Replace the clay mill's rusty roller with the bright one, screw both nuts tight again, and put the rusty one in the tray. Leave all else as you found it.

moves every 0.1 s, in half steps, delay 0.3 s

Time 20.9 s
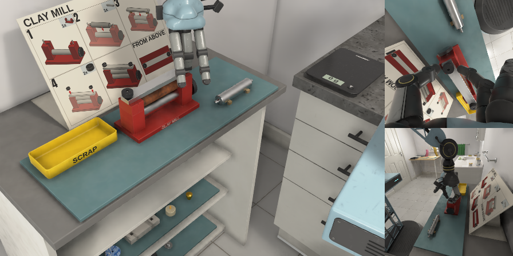C539 R496646500499600500504500400039t500468675i530622659m500530678r470624657e578504461

R500498500500598500500
R500498500500598500500
R501498499500600500500
R501500499499600499500
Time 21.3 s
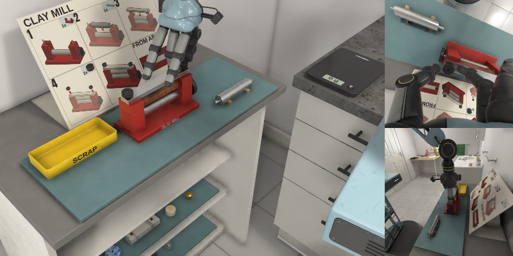C539 R496646500499600500438500422039t500468675i530622659m500530678r470624657e572502454

R501500499500598500500
R500500500500598500500
R500500500500598500500
R500500500500600500500
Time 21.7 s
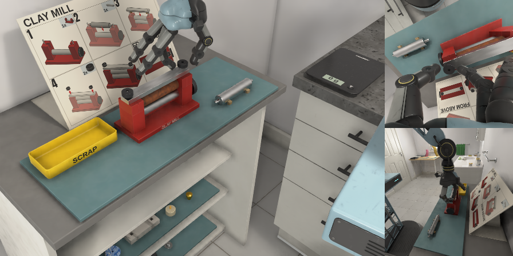C539 R496646499500600500402500482039t500468675i530622659m500530678r470624657e567501448

R500500500500600500500
R500500500500598500500
R500500500499598499500
R500500500499598499500
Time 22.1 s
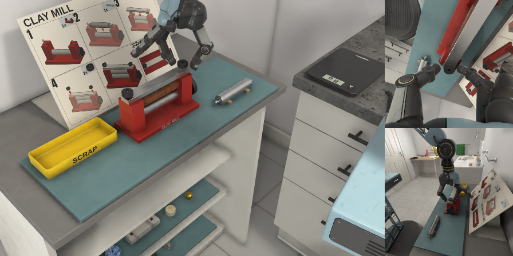C539 R496646499499600500414499551039t500468675i530622659m500530678r470624657e562500442

R499500499501600499500
R499500499501600499500
R499500499500598500500
R500500503500598500500
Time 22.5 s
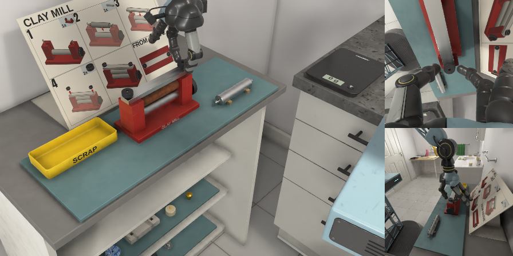C539 R496646499500600500468500595039t500468675i530622659m500530678r470624657e556500437

R501500501500598500500e478504477
R500500500501600499500
R500500500501600499500
R500500500500598500500
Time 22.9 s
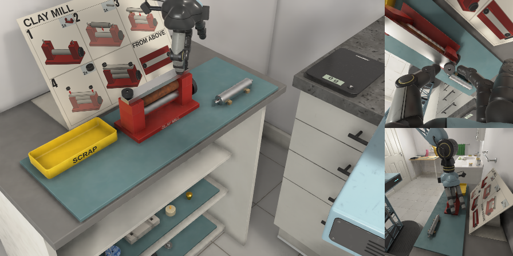C539 R496646500500600500538500593039t500468675i530622659m500530678r470624657e551501431

R500500500500598500500
R501500501500598500500
R500500500501598499500
R500500500501600499500
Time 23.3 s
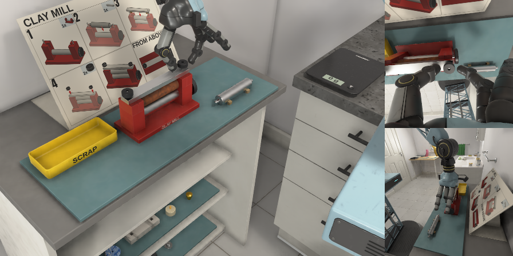C539 R496646500500600499589500546039t500468675i530622659m500530678r470624657e545503426

R500500500500602500500
R500500500500604500500
R500500500500604500500
R500500500500596500500t500501500i500502498m500498500
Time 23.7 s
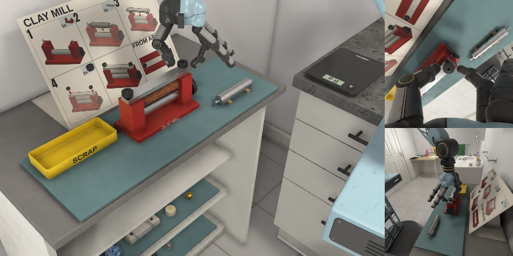C539 R496646500500600500597500476039t500468675i530622659m500530678r470624657e538505419

R500500500500566500500t500504500m500495500
R501500501501534499500e481514482
R501500501499512499500t500504500m500495500
R500500500t500504500m500495500
